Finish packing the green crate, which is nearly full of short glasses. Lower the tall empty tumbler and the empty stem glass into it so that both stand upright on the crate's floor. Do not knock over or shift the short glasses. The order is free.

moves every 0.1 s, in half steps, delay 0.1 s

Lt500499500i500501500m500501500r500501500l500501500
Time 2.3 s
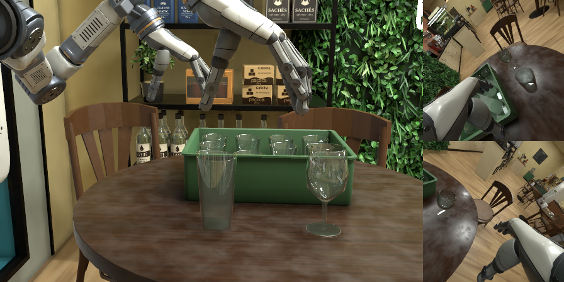C513 R512520395500600501600500492096t515488623i521606624m504606625r487607622l472604602e475475329 L484531483500600501400500509096t515512623i521394624m504394625r487393622l472396602e409524496

L506504490500502500500t500496501i500505501m500505500r500505500l500503502
L516508474500508500500t500495501i500505501r500505500
L527514457500512500500m500500501r500504500l500503502
L536520440500512500500t500493502i500504501m500500501r500502500
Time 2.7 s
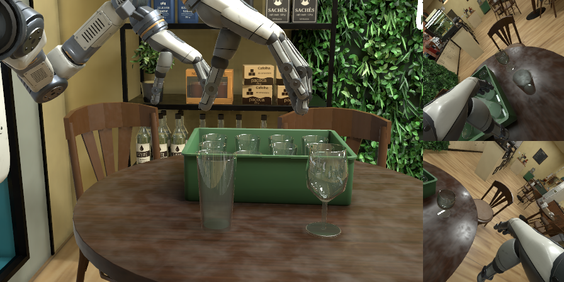C513 R512520395500600501600500492096t515488623i521606624m504606625r487607622l472604602e475475329 L487532479500600501401500513094t515508624i521399625m504398625r487398622l472398604e410523496

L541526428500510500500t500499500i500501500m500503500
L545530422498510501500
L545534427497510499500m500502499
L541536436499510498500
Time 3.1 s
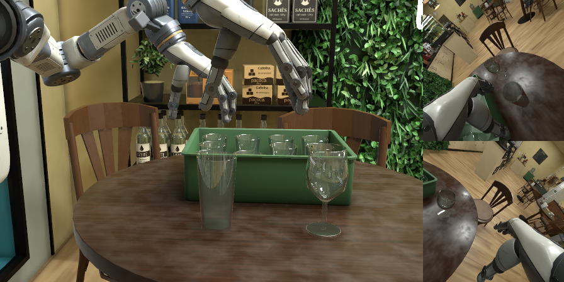C513 R512520395500600500600500492096t515488623i521606624m504606625r487607622l472604602e475475329 L496538463499600501402499521090t515505624i521401625m504400626r488399622l472400605e417515500

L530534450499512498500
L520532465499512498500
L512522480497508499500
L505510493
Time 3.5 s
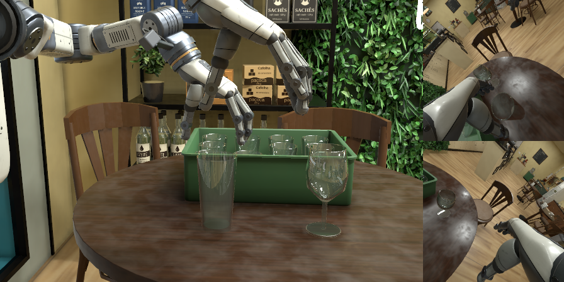C513 R512520395500600500600500492096t515488623i521606624m504606625r487607622l472604602e475475329 L502545453500600500404499530091t515506624i521401625m504400625r488399622l472400605e425505502

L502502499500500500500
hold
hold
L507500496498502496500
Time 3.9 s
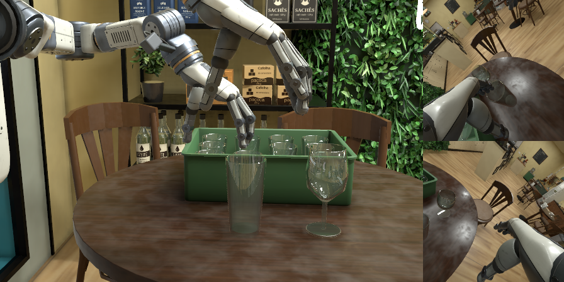C513 R512520395500600501600500492096t515488623i521606624m504606625r487607622l472604602e475475329 L502546453499600500405499530091t515506624i521401625m504400625r488399622l472400605e426503502

L516498492498506492500
L521498489496508488500
L521498489496508488500
L515500494498506492500
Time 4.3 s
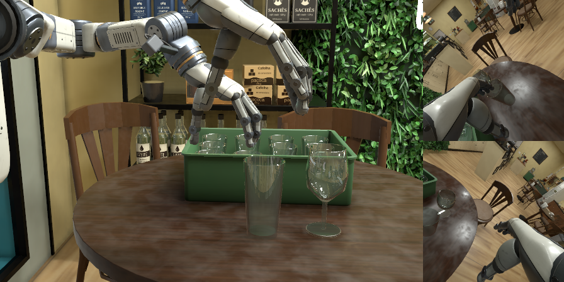C513 R512520395500600500600500492096t515488623i521606624m504606625r487607622l472604602e475475329 L506546451507600498407507535091t515506624i521401625m504400625r488399622l472400605e427502502

L508500498498502496500
L502500499
hold
hold
L505500497504506498500
